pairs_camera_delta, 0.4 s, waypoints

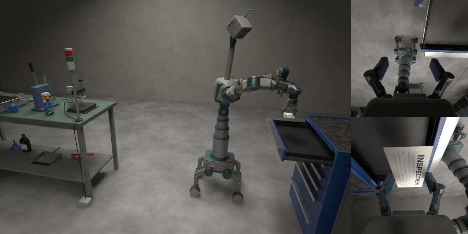R 896 -23 1826, 6 79 61, -97 -9 21, 75. L 937 -192 2066, -1 94 35, -23 34 -91, 96. Base. Camera 776, 1 -94 -35

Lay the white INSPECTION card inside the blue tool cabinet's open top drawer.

R: position x=+36 y=+108 z=+19 rotation rx=+0.0 ry=+0.0 rz=-0.1 grip=-4 | L: position x=-1 y=+0 z=+0 rotation rx=-0.1 ry=+0.0 rz=-0.1 | base forward=+0 left=+0 turn_left=+0.0
